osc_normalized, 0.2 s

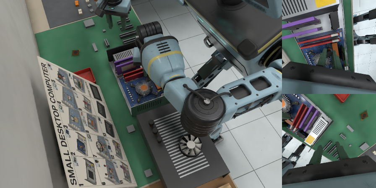R 401 -278 956, -1 0 -100, 70 -71 -1, 43. L 377 -76 867, 0 0 -100, -83 56 0, 17. Base. Camera 668 400 1641, -24 -45 -86, -87 50 -2

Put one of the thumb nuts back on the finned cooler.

[0.000, 0.000, 0.000, 0.000, 0.000, 0.000, 0.22, 0.000, -0.001, -0.019, 0.000, 0.000, 0.000, 0.75, 0.000, 0.000, 0.000]
